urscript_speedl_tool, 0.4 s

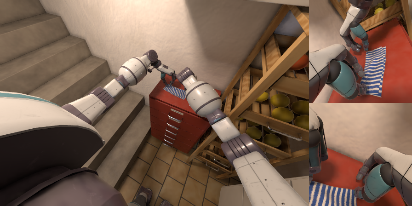R 264 637 660, 9 99 10, 68 -14 72, 20, tips 21 37 153, 30 78 155, 6 78 154. L 113 633 710, 14 99 -1, -99 14 6, 20, tips 21 -37 154, 30 -78 155, 6 -78 155. Camera 812, 0 78 62, 100 0 0

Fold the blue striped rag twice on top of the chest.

speedl(in_tool([0.006, 0.011, 0.001, 0.00, 0.00, 0.00]), a=5) # right
rq_move(211) # right
set_thumb([0.000, 0.000, 0.000]) # right
set_index([0.000, 0.000, 0.000]) # right
set_middle([0.000, 0.000, 0.000]) # right
speedl(in_tool([0.049, 0.013, -0.005, 0.00, 0.10, 0.69]), a=5) # left
rq_move(211) # left
set_thumb([0.000, 0.000, 0.000]) # left
set_index([0.000, 0.000, 0.000]) # left
set_middle([0.000, 0.000, 0.000]) # left
